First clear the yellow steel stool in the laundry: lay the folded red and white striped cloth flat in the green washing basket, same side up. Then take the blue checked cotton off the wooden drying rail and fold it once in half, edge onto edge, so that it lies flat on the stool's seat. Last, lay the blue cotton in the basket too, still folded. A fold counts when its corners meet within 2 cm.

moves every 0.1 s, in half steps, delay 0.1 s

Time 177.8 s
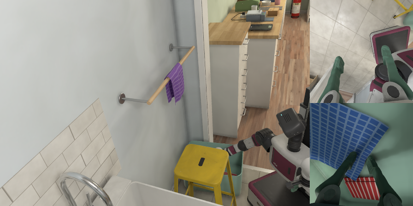C532 R565942635480597487581524554028e619852616 L634778439500600500466500594100e693737438

R491500495
R491500495
R491500495
R494500497
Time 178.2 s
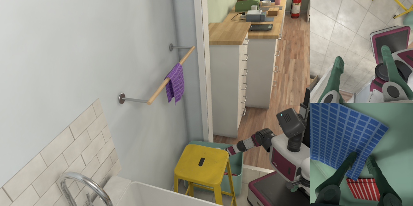C532 R563942634480597487581524554028e617852615 L634778439500600500466500594100e693737438

hold
hold
R506498503
R511494505
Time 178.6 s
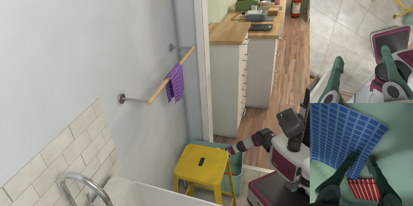C532 R563942634480597487581524554028e617852615 L634778439500600500466500594100e693737438

R509482505
R503466504
R497454496
R492448489500500498500
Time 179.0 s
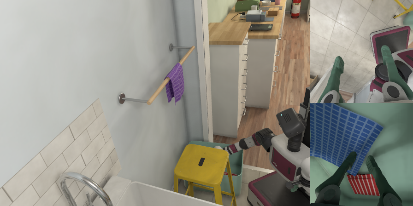C532 R564937634480597487581524554028e622851618 L634778439500600500466500594100e693737438

R488444484502500498500
R483442480502500498500
R481442478501500496500
R483446480
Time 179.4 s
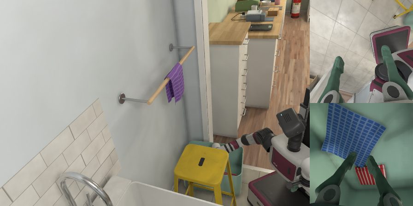C532 R561922630482598489582521554028e627846626 L634778439500600500466500594100e693737438

R488466490
R495490497
hold
hold
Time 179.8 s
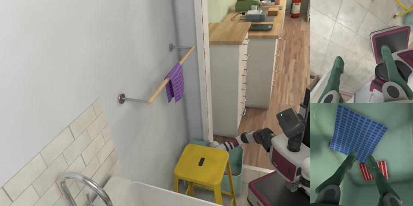C532 R559918628483598489582520554028e627844627 L634778439500600500466500594100e693737438

R494464497498500502507
R487430496499500504513
R487418496497500505500
R487420494497500505519
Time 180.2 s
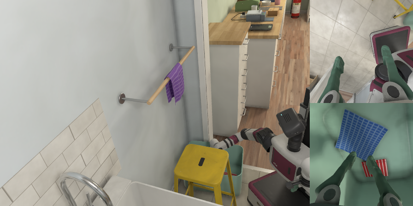C532 R557906628480597488581523554033e628835634 L634778439500600500466500594100e693737438

R487420494497498505500
R487420494496498503512
R487420494496500503500
R487420494495500505508
